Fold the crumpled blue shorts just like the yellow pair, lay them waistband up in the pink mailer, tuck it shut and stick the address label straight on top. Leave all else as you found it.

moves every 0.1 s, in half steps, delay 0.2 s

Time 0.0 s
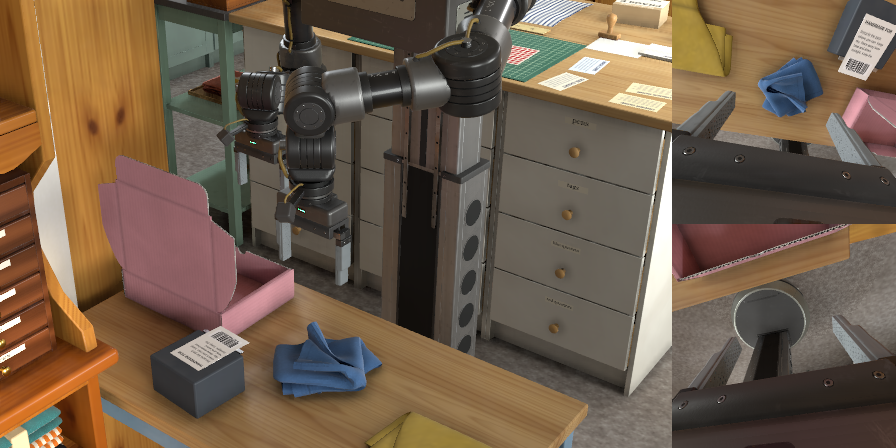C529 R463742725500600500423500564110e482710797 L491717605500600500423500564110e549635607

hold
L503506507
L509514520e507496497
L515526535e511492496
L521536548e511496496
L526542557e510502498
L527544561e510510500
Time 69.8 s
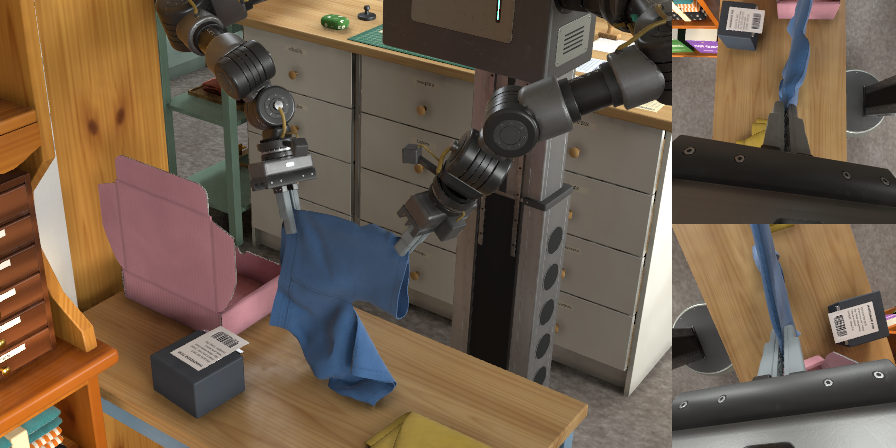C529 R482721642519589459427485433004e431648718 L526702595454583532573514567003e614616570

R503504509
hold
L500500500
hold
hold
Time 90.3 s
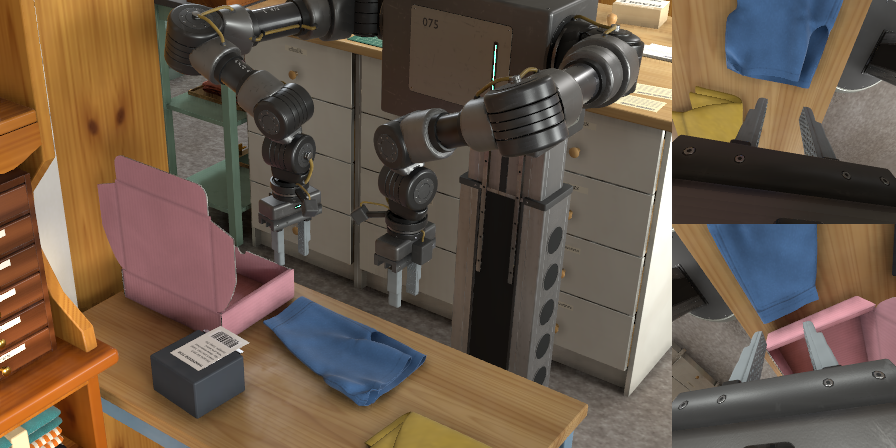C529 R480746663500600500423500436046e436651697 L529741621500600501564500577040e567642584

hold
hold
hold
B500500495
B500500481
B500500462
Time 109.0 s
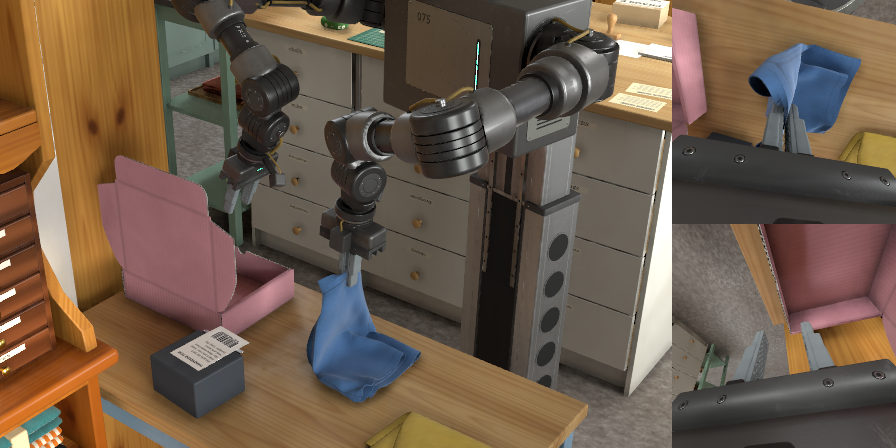C529 R451740705470593523438500421041e439633717 L506745639492599507576511436005e541652588

L525508480510500512500e563528459
L526508478508500511500e565522459
L526508478508500511500
L523508479509500509500
L523510481511500510500
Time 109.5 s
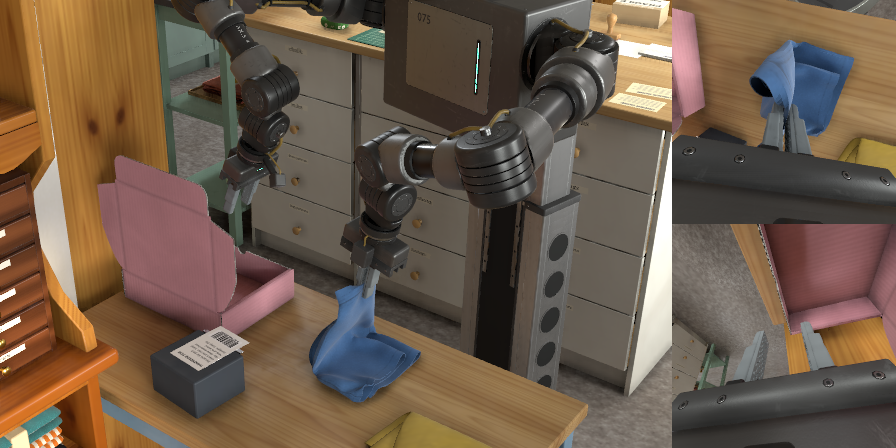C529 R451740705470593523438500421041e439633717 L513747633483597515574523437005e557658577

L521512481510500512500
L521516483508500511500
L520518485508500511500
L520520485509500509500
L519522485509500509500
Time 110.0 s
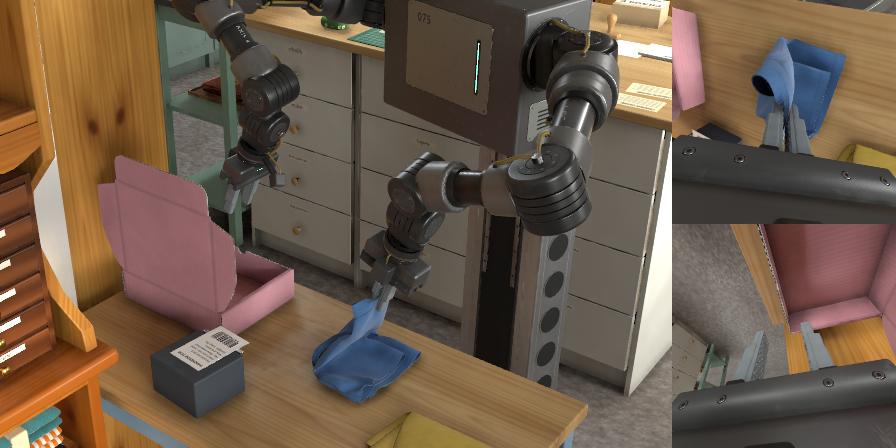C529 R451740705470593523438500421041e439633717 L519750628474594523572535439005e575664569

L519522485509500509500
L520522487508500511500
L518520487508500511500
L516518488509500509500
L509512491
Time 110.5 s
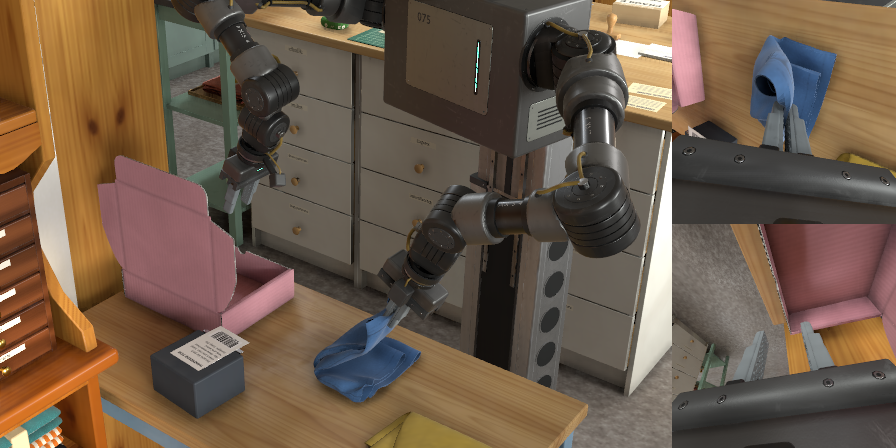C529 R451740705470593523438500421041e439633717 L524756624465589530568546443005e591671567

L505506495504498503500
hold
L500500500500500502500
hold
hold
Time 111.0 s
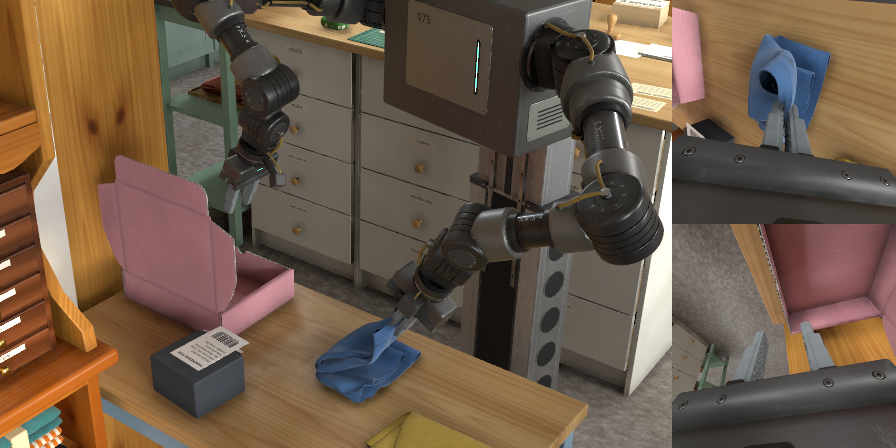C529 R451740705470593523438500421041e439633717 L526758623462586533567550445005e600673567

hold
L502502500502500502500
L506506499505500505500
L509510495511500510500
L512514490512500512500
L512516488512500514500
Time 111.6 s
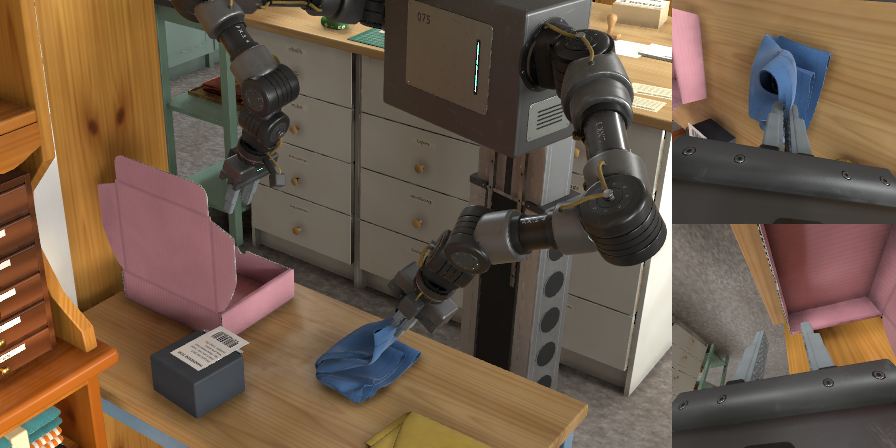C529 R451740705470593523438500421041e439633717 L526759623460585534565552445005e602674567

L512516490512500516500
L512516490512500514500
L514516490512500514500
L514516490512500514500
L513516492512498514500
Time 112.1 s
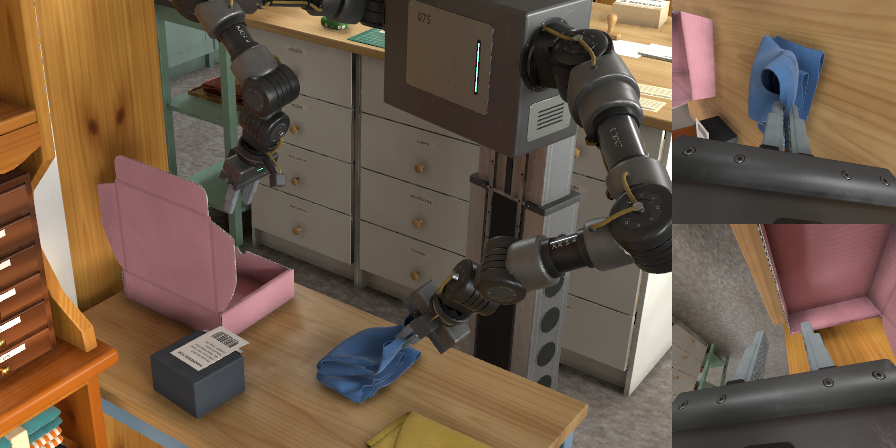C529 R451740705470593523438500421041e439633717 L529763620451576543558565451005e613678568

L511518494512498514500
L509518493512500516500
L509518493512500516500
L509520493512500514500
L509518495508500511500
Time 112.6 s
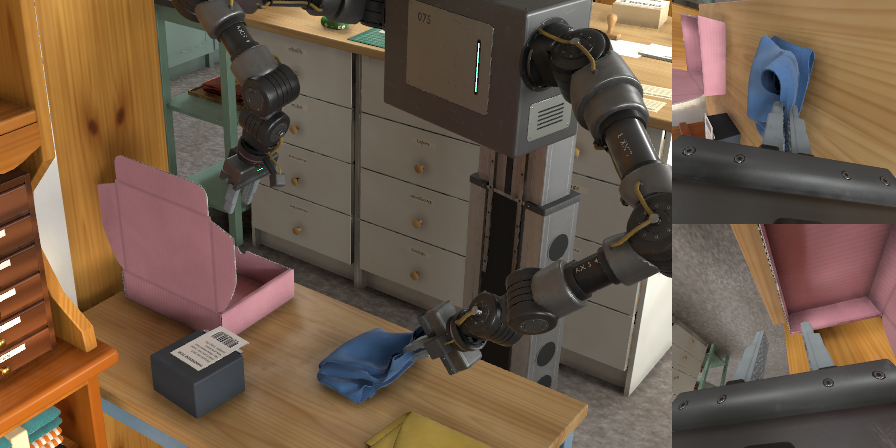C529 R451740705470593523438500421041e439633717 L532768618441564550549577459005e621683571

L507512497507500509500
hold
hold
hold
hold
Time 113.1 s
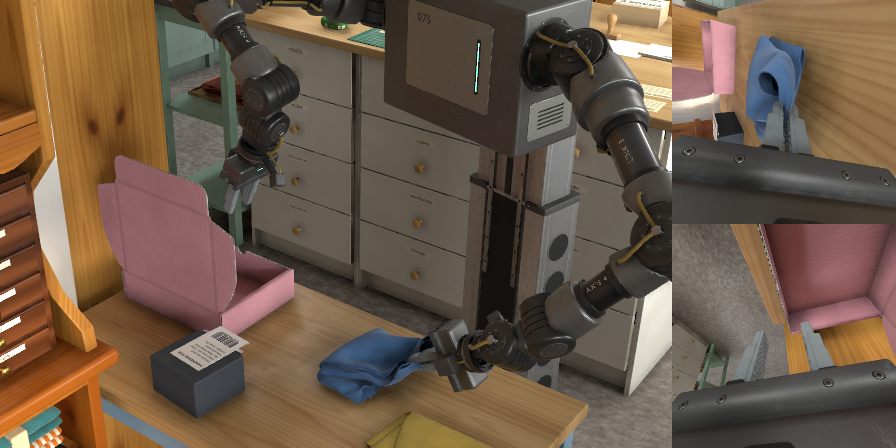C529 R451740705470593523438500421041e439633717 L534771617436554554541584465005e623687573

L500500500500500500526
hold
hold
hold
hold
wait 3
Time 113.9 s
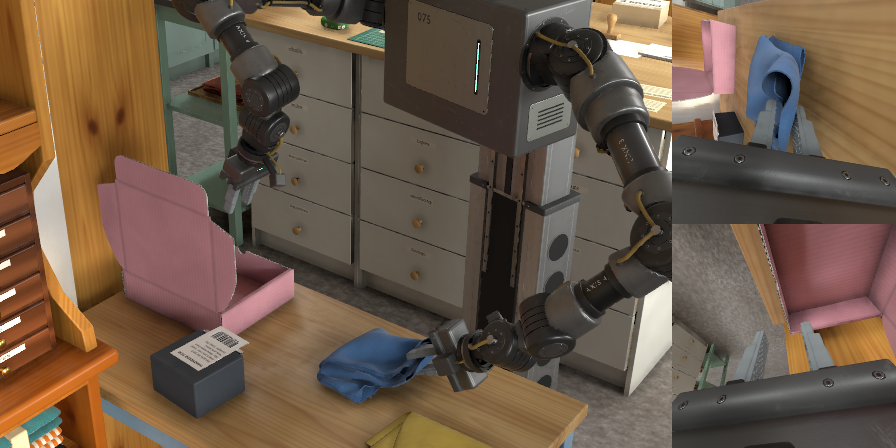C529 R451740705470593523438500421041e439633717 L534771617436554554541584465027e623687573

L500498500
L502496498
L503494496
L503494496
L502496498
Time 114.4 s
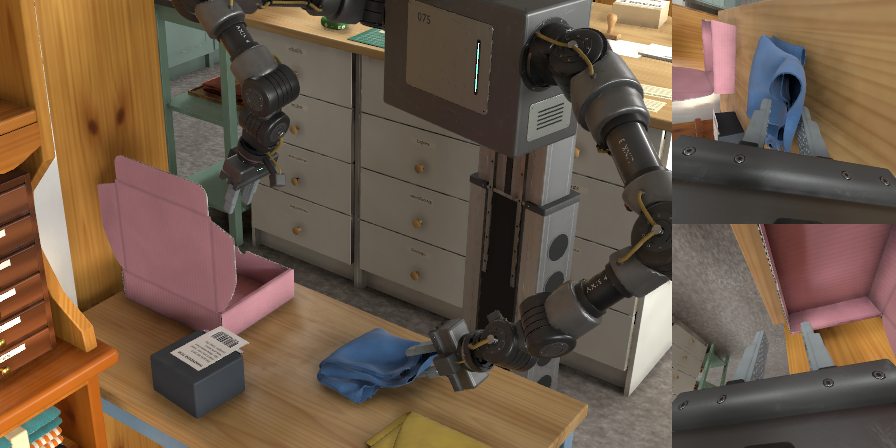C529 R451740705470593523438500421041e439633717 L534771616436554554541584465031e623686573

hold
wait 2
L507498495500500500505
L516496488
L523494479
L528492474498500498500
